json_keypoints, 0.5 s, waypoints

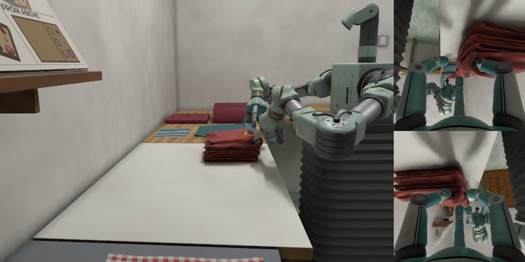R 420 -102 98, 14 69 -71, -77 53 36, 36, tips 0 -26 146, 22 13 147, -23 13 147. L 403 48 91, 16 -69 -71, 77 53 -35, 49, tips 0 33 146, 28 -16 147, -28 -16 147. Base. Camera 591 1302 368, 5 -98 -20, -100 -5 -2
{"right": {"points": [402.7, -184.7, 182.9, 441.8, -116.5, 88.0, 398.5, -87.0, 108.0], "thumb": [0.0, -26.5, 146.5], "index": [21.9, 12.9, 146.6], "middle": [-22.7, 13.1, 146.7]}, "left": {"points": [383.9, 130.1, 175.5, 429.5, 66.0, 78.4, 376.1, 29.0, 102.6], "thumb": [0.0, 33.1, 146.5], "index": [28.0, -16.4, 146.6], "middle": [-28.1, -16.1, 146.7]}, "base": [0.0, 0.0, 0.000]}

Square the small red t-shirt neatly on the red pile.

{"right": {"points": [509.3, -129.7, 263.2, 528.7, -107.6, 143.4, 484.7, -74.4, 155.8], "thumb": [0.0, -26.4, 146.4], "index": [22.1, 13.2, 146.7], "middle": [-22.5, 12.8, 146.9]}, "left": {"points": [384.7, 130.1, 174.1, 430.6, 66.5, 76.5, 375.7, 28.4, 101.7], "thumb": [0.0, 35.6, 146.8], "index": [28.3, -16.5, 146.7], "middle": [-28.4, -16.3, 146.8]}, "base": [-0.1, 0.0, 0.000]}
